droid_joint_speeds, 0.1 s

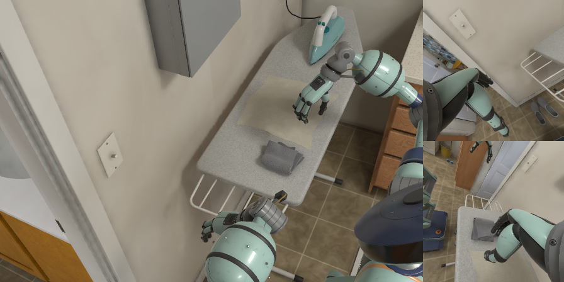R joints -19 83 49 102 115 -92 -39, 391 -473 1031, 1 -1 -100, 58 81 0, 45, tips 15 17 124, 21 77 125, 4 77 125, -13 77 122. L joints 122 32 -90 126 -95 90 -85, 426 52 1061, 0 0 -100, -100 0 0, 96, tips 15 12 123, 21 -106 124, 4 -106 125, -13 -107 122. Torso joints 303. Camera 117 577 2097, 36 -57 -74, -89 -45 -8

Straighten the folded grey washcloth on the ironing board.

[-0.06, 0.07, -0.11, 0.17, -0.25, 0.33, 0.53, 0.57, 0.005, 0.036, -0.005, 0.000, -0.016, 0.000, 0.000, -0.010, 0.005, 0.000, 0.000, 0.000, 0.00, -0.01, 0.00, 0.00, 0.00, 0.00, 0.00, 0.00, 0.000, 0.000, 0.000, 0.000, 0.000, 0.000, 0.000, 0.000, 0.000, 0.000, 0.000, 0.000, 0.000]
